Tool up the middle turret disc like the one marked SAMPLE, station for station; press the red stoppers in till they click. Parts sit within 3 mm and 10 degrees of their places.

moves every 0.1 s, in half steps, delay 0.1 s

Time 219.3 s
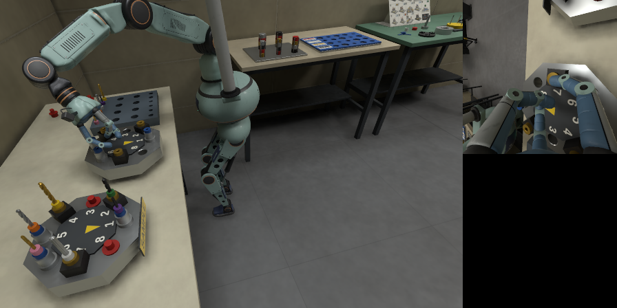C539 R400607410560578483426562525022t500506631i522513647m478513647e415534485

R452486588504500511500t500481509
R452490590503500512500
R451492592505500513500t500495501
R451494592507500514500
R452494588506498516500
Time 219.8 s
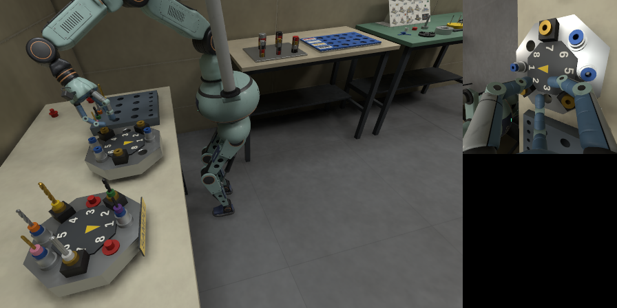C539 R387604434551584484420553527030t500477647i520512646m480512647e413520499

R452494588506498516500
R452494590506500516500
R452496590506500516500
R451496592507500519500
R452496590507500519500
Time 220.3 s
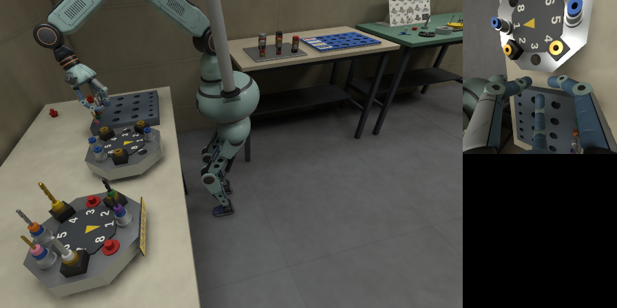C539 R373603459538592488413540529030t500477646i520512646m480512647e413510512

R453494591507500519500
R453494591508500517500
R452494590506500516500
R450496589505498518500
R452496590505500518500
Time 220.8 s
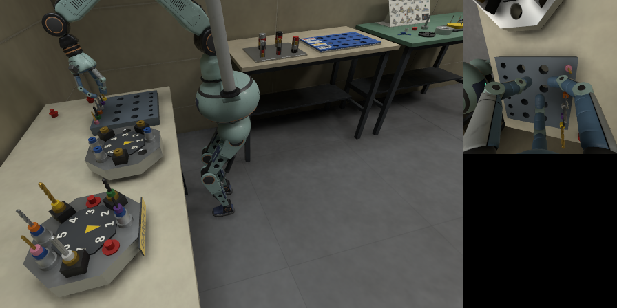C539 R360601484523597492408524530030t500477646i520512646m480512647e415504523

R454496589506500516500
R454498589507500514500
R450498589506500516500
R452498590505500513500
R452500590505500513500
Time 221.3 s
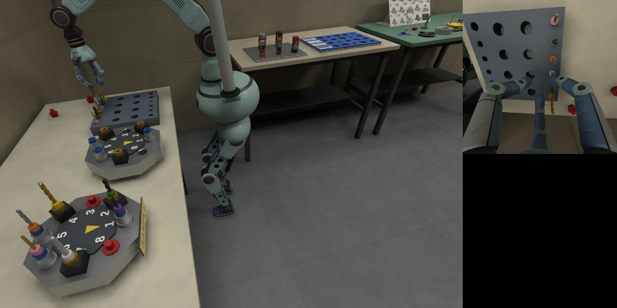C539 R346601509509600497405509531030t500477646i520512646m480512647e416500533

R453506586506500511500
R455510583504500511500
R463516566503500508500
R474520545
R487518523
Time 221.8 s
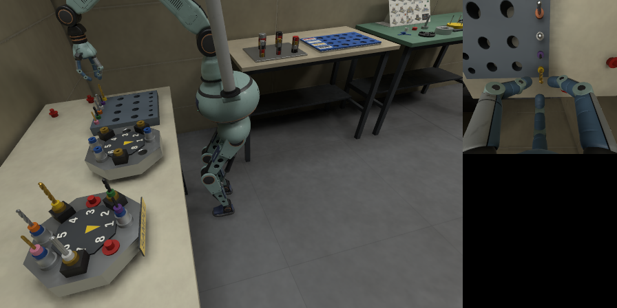C539 R335603530501600499405501531030t500477646i520512646m480512647e413502540

R497514505
hold
hold
hold
R498522499
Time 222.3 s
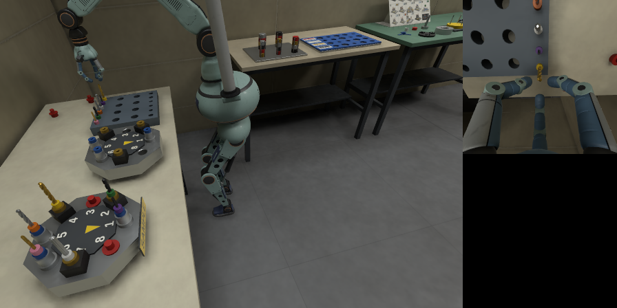C539 R334606532500600500405500531030t500477646i520512646m480512647e411503541

R498546499
R498562499
R500570500
R502572501
R500568500
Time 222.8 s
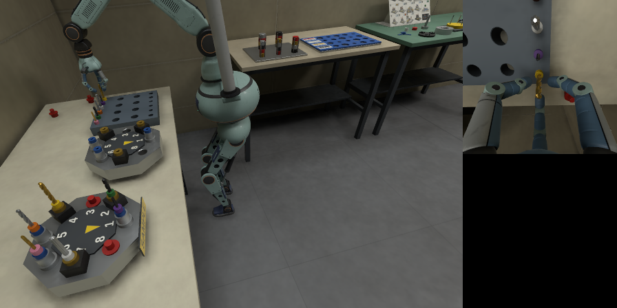C539 R334620531501600500405501531030t500477646i520512646m480512647e406508540

R500558500
R501544498
R500522500
R500506500
hold
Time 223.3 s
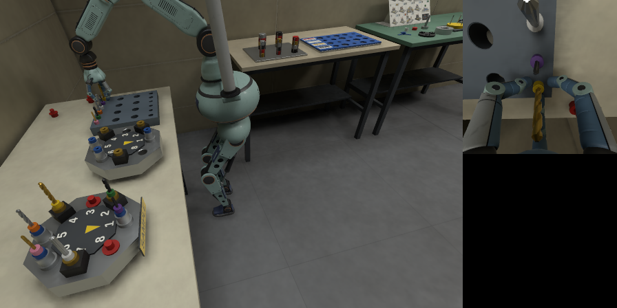C539 R334631531500600500405500531030t500477646i520511646m480511646e401513540

hold
R502502501t500504500i496498500m504498500
R502498501
Rt500504500
Rt500504500i496498500m504498500
Rt500504500i496498500m504498500
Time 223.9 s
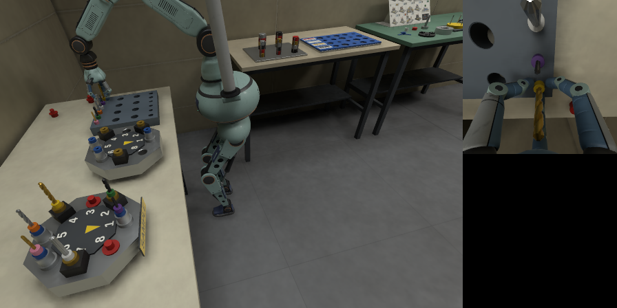C539 R334631531500600500405500531022t500481646i517509646m484509646e401513540

Rt500504500i496498500m504498500
Rt500502500i496498500m504497500
R498496499i499500500m501499500
R500478500t500508496i490494494m510494494
R500458500t500516491i480489487m520488486
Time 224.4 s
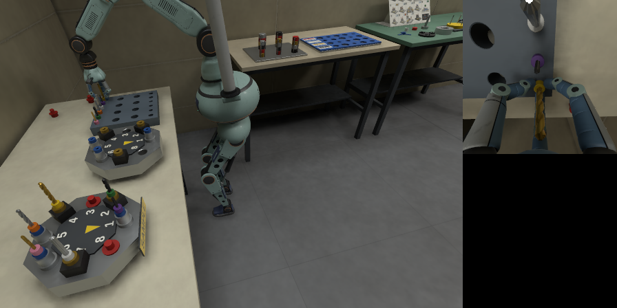C539 R334630531500600500405500531016t500483647i514508647m486508647e401513540

R501444498t500521487i475485481m526485480
R503436495t500520489i476486483m525486482
R509424480
R519418460t500517491i479488486m521487485
R529428438t500514493i482490489m518488488
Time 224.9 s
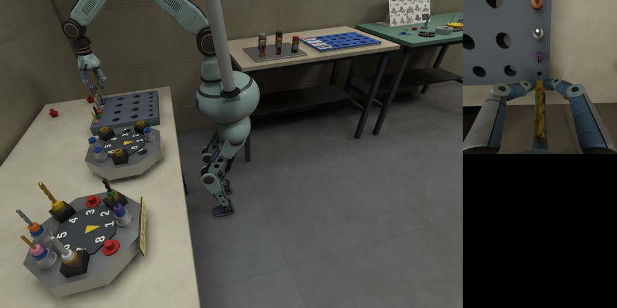C539 R335612528500600500405500531012t500485645i512507645m488508646e408506540

R536444422
R541460411t500516492i480488487m521487486
R543472407t500519490i478487485m523486484
R544482406t500517491i480488487m521487486
R546490402t500515492i482489488m519488487
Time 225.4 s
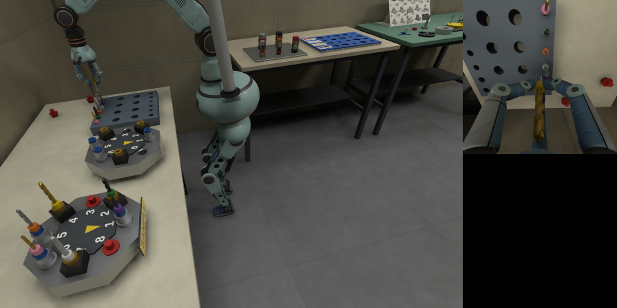C539 R345600506500600500405500531012t500485646i512507645m488507646e418499533

R545496404i482490489m518488488
R546496402t500514493i484490490m517489489
R543498403t500516492i481489488m519488487
R543498403t500514493i483490490m518489489
R543498403t500516492i481489488m519488487
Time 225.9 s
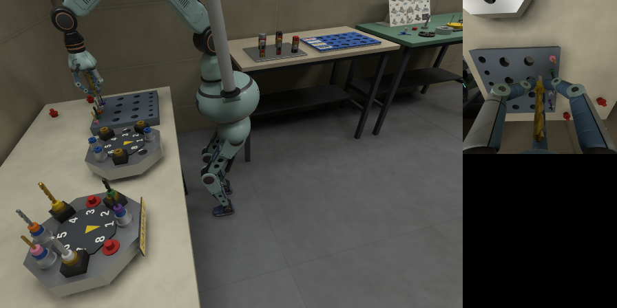C539 R357599479500600501405500531013t500485646i512507645m488507646e423498524

R545498404t500515492i482490489m518488488
R546500402t500514493i484490490m517489489
R545504404t500515492i482490489m518488488
R545506404t500514493i484490490m517489489
R542510409t500515492i482490489m518488488
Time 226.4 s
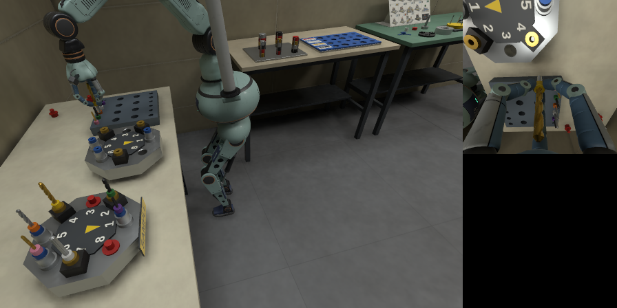C539 R369599453500600501405500531013t500485646i512507646m488507646e425502512

R534516427
R523522451t500514493i484490490m517489489
R509520476
R503514493
hold
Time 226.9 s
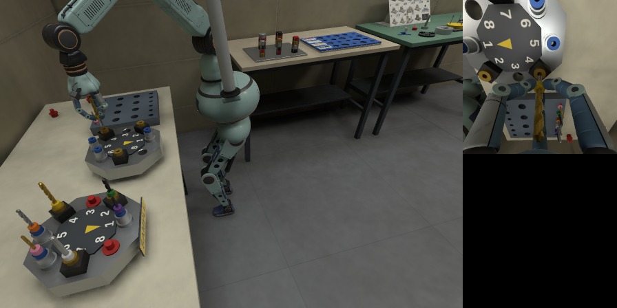C539 R376604438500600500405500531013t500485646i512507646m488507646e425507502

hold
hold
R497508501
R497514501
R499518502
R500520500
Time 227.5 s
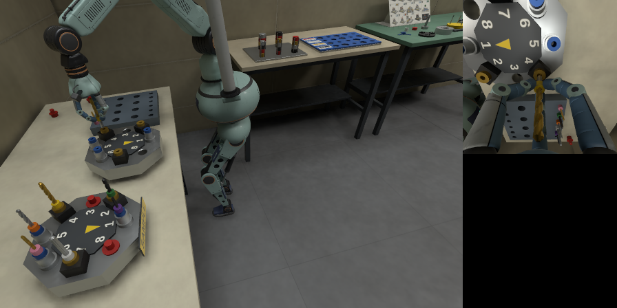C539 R376606438500600500405500531013t500485646i512507646m488507646e425508502

R500526500
R500528500
R500528500
R500528500
R500518500
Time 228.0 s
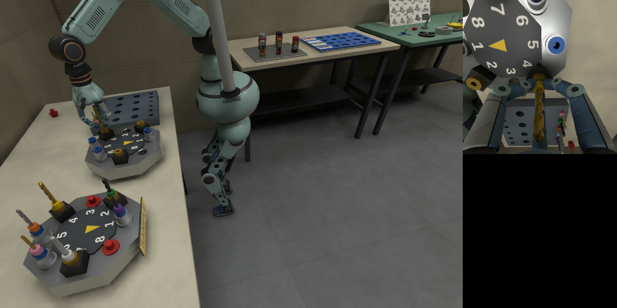C539 R376613438500600500405500531013t500485646i512507646m488507646e423510500

hold
Rt500515492i483490489m518488488
Rt500517491i480489487m520487486
Rt500514493i484491490m516489489
Rt500505498i494497497m506496497
Rt500499500i501500500m499501500
R500500500t500497500i503501500m497502500
Rt500495500i504502500m496502500
Rt500493500i507504500m493503500
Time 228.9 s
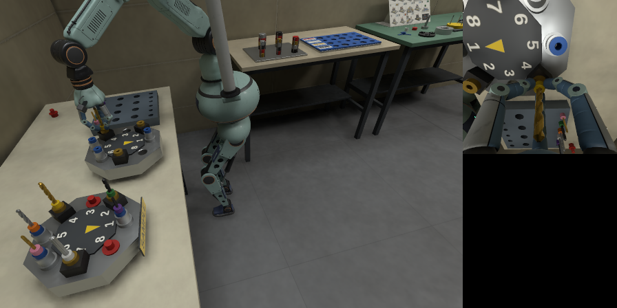C539 R376614438500600500405500531018t500482646i514508646m486509646e423511500

hold
Ri504503501m496502501
R500496500
R500474500
R499448502
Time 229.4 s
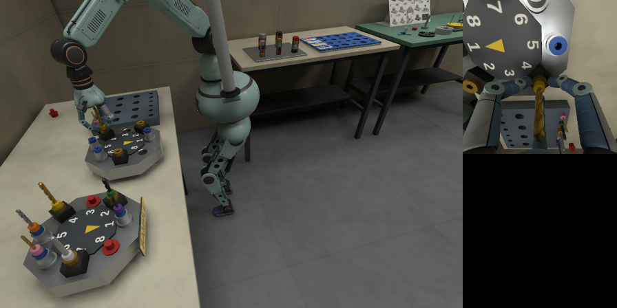C539 R376614438500600500405500531031t500476646i520512647m479512647e423511500

R498420504
R497400505
R494392508
R487402518500502500500
R473434540500510500500
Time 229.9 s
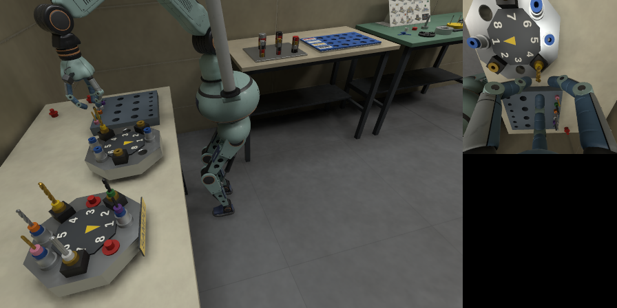C539 R375589440500600499405500531031t500476646i520512647m479512647e427504505

R459472565501518498500
R451512577501524498500
R448538579502528501500
R447550581502530501500
R447550581500532500500
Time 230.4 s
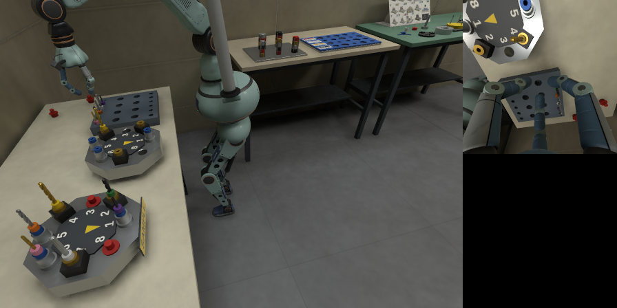C539 R363589459500600500413500550031t500476646i520512647m479512647e425500514

R446548583500532500500
R447548581502530501500
R449552578502526501500
R451554572502522501500
R464552554502514501500
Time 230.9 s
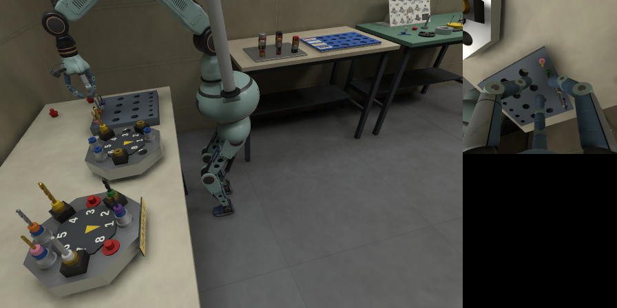C539 R349602480500600500430501571031t500476646i520512647m479512647e417503521

R480548533
R491534514
R499518502499500502500
R500506500
hold
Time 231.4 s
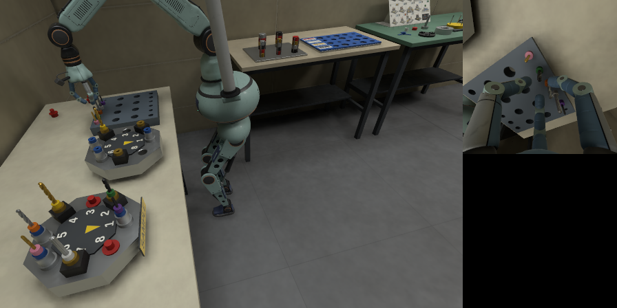C539 R345612487500600500433500574031t500476646i520512647m479512647e412506522

R500500500
hold
R501502498
R501516498
R501534498
R500546500
R500554500
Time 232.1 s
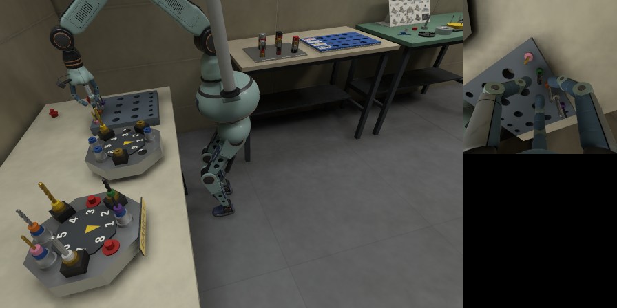C539 R345615486500600500433500574031t500476646i520512647m479512647e411508522

R500554500
R500552500
R500542500
R502532501
R500518500
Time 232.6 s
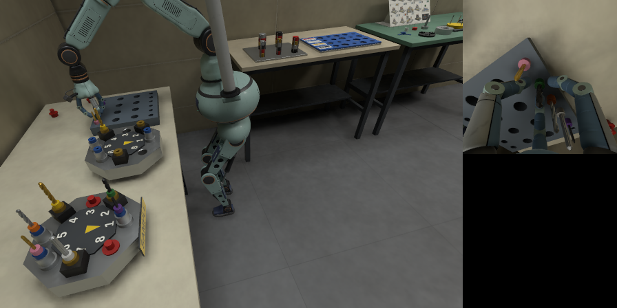C539 R345629486500600500433500574031t500476646i520512647m479512647e406513519

hold
R500504500
hold
Rt500504500i496498500m504498500
R500502500
R500500500t500504500i496498500m504498500
